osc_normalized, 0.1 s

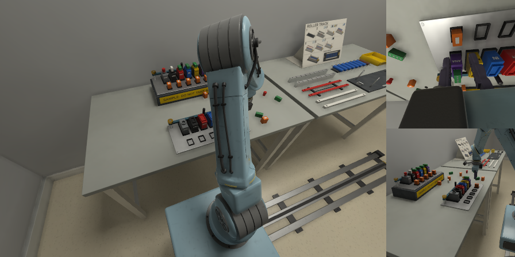R 425 -234 99, 1 0 -100, -11 99 0, 32. Base. Head -20 50. Camera 12 158 616, 60 -23 -77, -35 -94 0

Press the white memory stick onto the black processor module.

[0.119, -0.010, 0.024, 0.003, 0.005, 0.248, 0.29, 0.000, 0.000, 0.000, 0.000, 0.000]
